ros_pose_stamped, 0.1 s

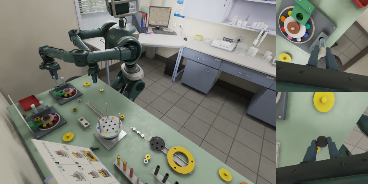R 285 82 79, 0 1 -100, -51 -86 0, 28. L 564 17 123, 1 0 -100, 76 -65 0, 18. Base. Camera 387 1051 739, -36 -69 -63, -91 41 7
right_pose: {position: {x: 0.2853, y: 0.0822, z: 0.0793}, orientation: {x: -0.964, y: 0.265, z: 0.003, w: 0.002}}
right_gripper: {position: 0.0280}
left_pose: {position: {x: 0.5644, y: 0.0169, z: 0.1225}, orientation: {x: 0.909, y: 0.416, z: 0.006, w: 0.000}}
left_gripper: {position: 0.0184}
base: {forward: 0.0000, left: 0.0000, turn_left: 0.000}

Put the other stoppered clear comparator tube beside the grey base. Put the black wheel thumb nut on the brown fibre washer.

right_pose: {position: {x: 0.2854, y: 0.0822, z: 0.0794}, orientation: {x: -0.964, y: 0.265, z: 0.003, w: 0.003}}
right_gripper: {position: 0.0002}
left_pose: {position: {x: 0.5632, y: 0.0193, z: 0.1196}, orientation: {x: 0.909, y: 0.416, z: 0.006, w: 0.000}}
left_gripper: {position: 0.0000}
base: {forward: 0.0000, left: 0.0002, turn_left: 0.000}
